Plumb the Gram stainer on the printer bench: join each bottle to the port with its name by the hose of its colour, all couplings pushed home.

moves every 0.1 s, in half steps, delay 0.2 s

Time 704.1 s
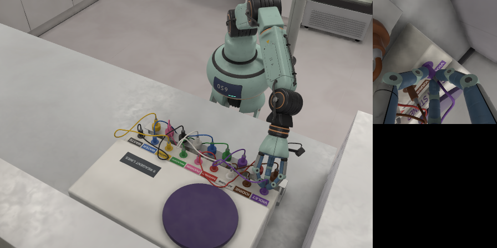C545 R559721407479576439476435428010t500480647i509504645m492503644e564642526

R501494501m509499496
hold
hold
hold
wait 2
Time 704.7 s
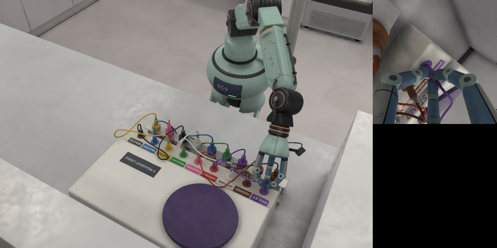C545 R559720406479576439476435428010t500479647i509502645m491501644e564642526

R501494504
hold
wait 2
R503486508i510509502m490511503
R506474517i512511502m488512503
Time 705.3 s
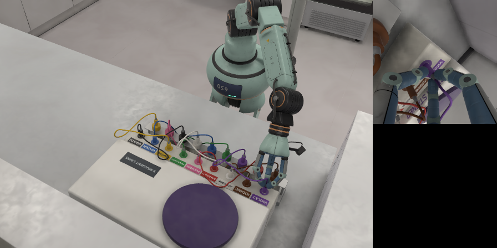C545 R559720407479576439476435428010t500479647i509502645m491501644e564642526

R509458522i513511503m487512503
R509448525i505503501m495503501
R509434528i499499500m500499500
R508428532
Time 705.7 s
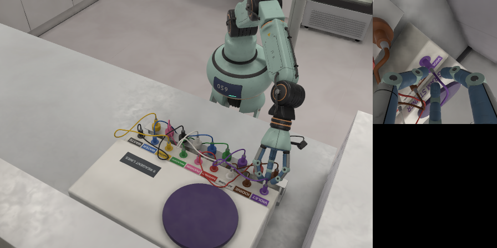C545 R560714410479576439476435428026t500480647i518511646m482512647e564638529

R509442531m502498500
R508460530i499499500
R506460542504504499500m501499500
R506456554504506499500
